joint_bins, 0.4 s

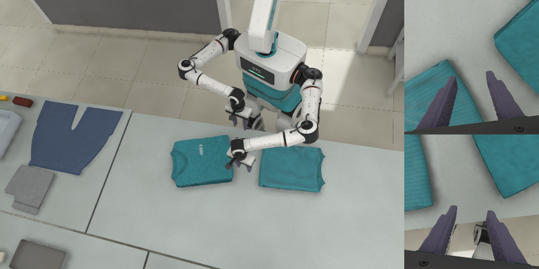R joints 100 10 -92 108 -85 85 -92, 352 36 1004, 7 5 -100, 17 -99 -4, 50. L joints 104 31 -107 82 -77 85 57, 526 190 986, -3 4 -100, 15 -99 -5, 50. Torso joints 398. Base. Camera 928 607 2540, -24 -41 -88, -64 75 -18

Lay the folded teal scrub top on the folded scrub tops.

113 108 126 104 123 116 98 100 129 138 119 148 115 123 162 99 128 128 128 128
